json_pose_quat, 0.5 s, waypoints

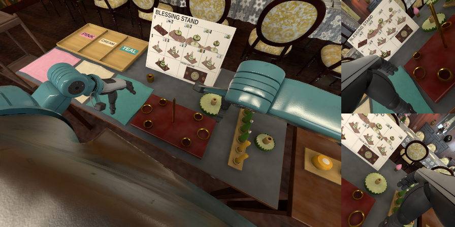R 415 29 235, 0 2 -100, 100 0 0, 90, tips 15 -6 124, 21 99 126, 4 100 125. L 295 379 144, 0 0 -100, -100 0 0, 96, tips 15 12 123, 21 -106 124, 4 -106 125. Base. Head 32 58. Camera 107 37 604, 44 28 -85, 54 -84 0
{"right": {"position": [0.415, 0.029, 0.235], "rotation": [0.007, -0.707, -0.707, -0.009], "gripper": 0.090, "thumb": [0.015, -0.006, 0.124], "index": [0.021, 0.099, 0.126], "middle": [0.004, 0.100, 0.125]}, "left": {"position": [0.295, 0.379, 0.144], "rotation": [0.000, 0.707, -0.707, 0.000], "gripper": 0.096, "thumb": [0.015, 0.012, 0.123], "index": [0.021, -0.106, 0.124], "middle": [0.004, -0.106, 0.125]}, "base": [0.000, 0.000, 0.000], "head": [0.567, 1.018]}

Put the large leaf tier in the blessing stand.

{"right": {"position": [0.475, 0.044, 0.198], "rotation": [0.079, -0.703, -0.702, -0.083], "gripper": 0.050, "thumb": [0.016, 0.023, 0.123], "index": [0.021, 0.076, 0.125], "middle": [0.004, 0.082, 0.124]}}
